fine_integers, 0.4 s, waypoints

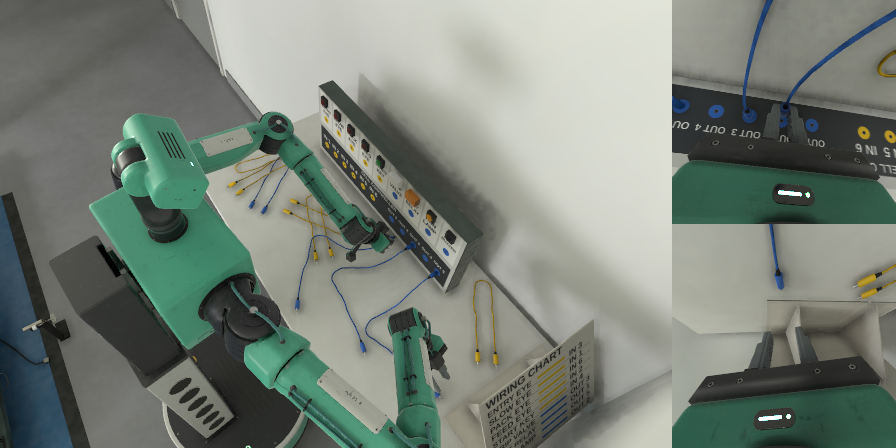R 405 -543 916, 10 -64 -77, 99 16 -1, 33. L 631 -120 869, 64 -8 -77, 13 99 0, 12. Base. Camera -26 -627 2127, 37 43 -82, 77 -64 0
40500,-54298,91630,16432,19471,-6092,3347,63066,-11971,86861,1652,24413,-560,1232,0,0,0

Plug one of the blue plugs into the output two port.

40482,-54298,91635,16441,19468,-6076,3347,63574,-12034,86848,1665,24393,-586,2,22,-9,0
